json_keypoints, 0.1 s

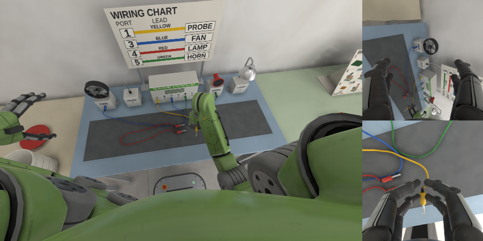R 410 -144 73, 10 -2 -100, -21 -98 0, 6, tips 18 -11 147, 18 11 147, -18 12 147, -18 -12 147. L 396 439 349, 70 -11 -71, 69 -15 71, 126, tips 18 74 147, 18 -74 147, -18 -74 147, -18 74 147. Base. Head -9 63. Camera 94 -8 775, 45 -7 -89, -15 -99 0
{"right": {"points": [398.7, -141.8, 192.1, 413.0, -131.2, 72.7, 407.4, -156.5, 72.7], "thumb": [18.4, -11.0, 146.7], "index": [18.4, 10.9, 146.6], "middle": [-18.4, 12.2, 146.8], "ring": [-18.4, -12.3, 147.2]}, "left": {"points": [312.4, 452.6, 433.3, 446.8, 428.7, 400.4, 345.9, 449.9, 296.9], "thumb": [18.4, 74.0, 146.6], "index": [18.4, -74.1, 146.5], "middle": [-18.4, -74.1, 146.5], "ring": [-18.4, 74.1, 146.5]}, "base": [0.0, 0.0, 0.000], "head": [-0.149, 1.099]}

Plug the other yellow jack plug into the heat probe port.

{"right": {"points": [404.4, -137.6, 194.7, 418.6, -128.5, 75.2, 410.2, -153.1, 75.2], "thumb": [18.4, -10.4, 146.5], "index": [18.4, 11.2, 146.8], "middle": [-18.4, 5.2, 143.8], "ring": [-18.4, -5.3, 144.2]}, "left": {"points": [312.2, 452.5, 433.4, 446.6, 428.6, 400.4, 345.7, 449.9, 297.0]}}
